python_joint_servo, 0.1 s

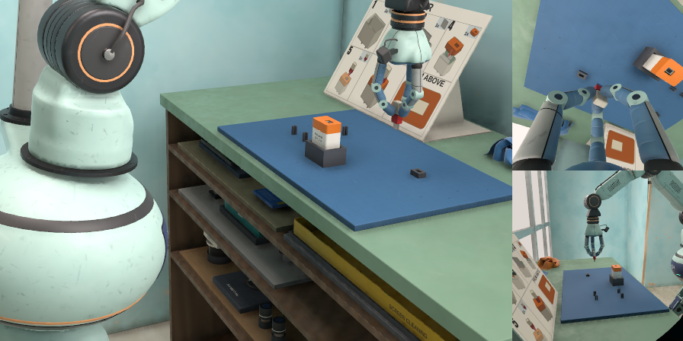R joints -11 35 83 -2 55 -83, 548 102 139, -1 -1 -100, -8 100 -1, 9, tips 0 -11 145, 12 7 145, -11 6 146. Torso joints 268. Base. Camera -215 -1085 545, 35 86 -36, 93 -37 2
arm.servo_j([-0.184, 0.609, 1.443, -0.039, 0.955, -1.445])
arm.gripper.move(0.009)
arm.move_thumb(0.000, -0.011, 0.145)
arm.move_index(0.012, 0.007, 0.145)
arm.move_middle(-0.011, 0.006, 0.146)
torso.move(0.268)
base.move(0.000, 0.000, 0.000)

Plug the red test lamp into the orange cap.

arm.servo_j([-0.223, 0.562, 1.503, -0.044, 0.949, -1.406])
arm.gripper.move(0.000)
arm.move_thumb(0.000, -0.002, 0.140)
arm.move_index(-0.003, 0.001, 0.137)
arm.move_middle(0.004, -0.001, 0.137)
